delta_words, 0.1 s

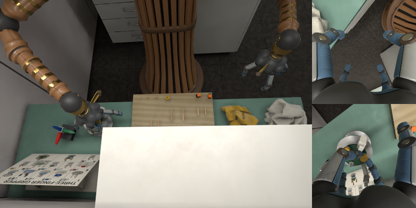R -406 990 271, 0 100 0, 29 0 -96, 20, tips 0 -20 178, 122 0 175, 0 20 178, -116 0 177. L 456 1016 515, 0 100 0, -100 0 2, 150, tips 0 85 179, 85 0 179, 0 -84 179, -84 0 179. Base. Camera 1125, -10 94 34, 99 10 0

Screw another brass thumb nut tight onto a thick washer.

R right 1 cw 12 close 2t500499500i502500499m499500500r498500499 L right 0 open 1t500500500i500500500m500500500r500500500 B500500500
